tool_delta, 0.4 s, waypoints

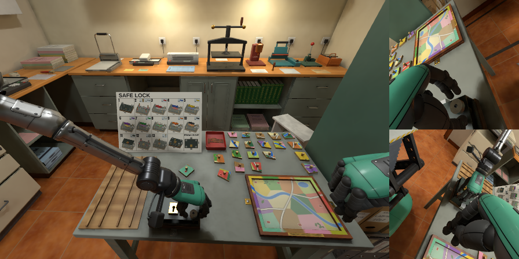R 288 313 155, 0 100 0, -100 0 8, 0, tips 16 63 116, 25 50 126, 5 40 120, -10 41 64, -22 40 57. L -7 516 252, 0 100 -1, -99 0 -13, 34, tips 15 -22 124, 24 -71 125, 7 -72 126, -10 -40 66, -21 -39 59. Base. Head 6 34. Camera 1395, 0 60 80, 100 1 0

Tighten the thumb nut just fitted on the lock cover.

R500501499500500500500t499485507i499498499m501509505r500500499l500500500 L498499500500499446501t500500500i500500500r500500500l500500500 B500500500
